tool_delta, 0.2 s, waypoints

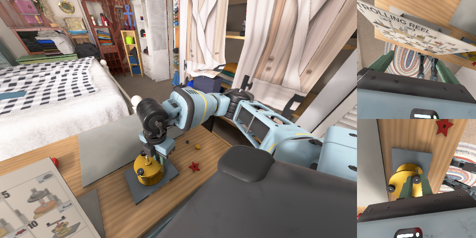R -69 397 252, 0 100 1, 83 0 -55, 22. L -426 165 -32, 0 100 0, 75 0 67, 110. Base. Head -42 39. Camera 503, 0 63 78, 100 0 0

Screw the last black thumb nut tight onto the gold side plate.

R500500500500500482514 L500500500 B500500500
